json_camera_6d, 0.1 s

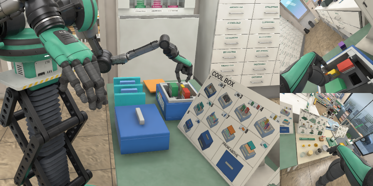R -123 0 553, 0 91 41, 81 24 -53, 96, tips 15 -12 123, 21 106 124, 4 106 125, -13 107 122, -28 104 102. L 220 -66 1325, -1 91 41, -99 6 -16, 12, tips 16 -27 124, 15 -64 125, 6 -45 63, -10 -43 56, -22 -42 51. Base. Camera 630, 1 -91 -41
{"right": {"position": [-0.123, 0.000, 0.553], "rotation": [0.586, -0.330, 0.740, 0.810, 0.243, -0.533], "gripper": 0.096, "thumb": [0.015, -0.012, 0.123], "index": [0.021, 0.106, 0.124], "middle": [0.004, 0.106, 0.125], "ring": [-0.013, 0.107, 0.122], "little": [-0.028, 0.104, 0.102]}, "left": {"position": [0.220, -0.066, 1.325], "rotation": [0.169, 0.407, -0.898, -0.986, 0.060, -0.158], "gripper": 0.012, "thumb": [0.016, -0.027, 0.124], "index": [0.015, -0.064, 0.125], "middle": [0.006, -0.045, 0.063], "ring": [-0.010, -0.043, 0.056], "little": [-0.022, -0.042, 0.051]}, "base": [0.000, 0.000, 0.000]}

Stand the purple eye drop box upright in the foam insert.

{"right": {"position": [-0.123, 0.000, 0.553], "rotation": [0.585, -0.331, 0.740, 0.811, 0.241, -0.533], "gripper": 0.096, "thumb": [0.015, -0.012, 0.123], "index": [0.021, 0.106, 0.124], "middle": [0.004, 0.106, 0.125], "ring": [-0.013, 0.107, 0.122], "little": [-0.028, 0.104, 0.102]}, "left": {"position": [0.221, -0.086, 1.316], "rotation": [0.169, 0.407, -0.897, -0.986, 0.058, -0.159], "gripper": 0.011, "thumb": [0.016, -0.028, 0.124], "index": [0.015, -0.065, 0.125], "middle": [0.006, -0.043, 0.069], "ring": [-0.010, -0.041, 0.061], "little": [-0.021, -0.040, 0.057]}, "base": [0.000, 0.000, 0.000]}
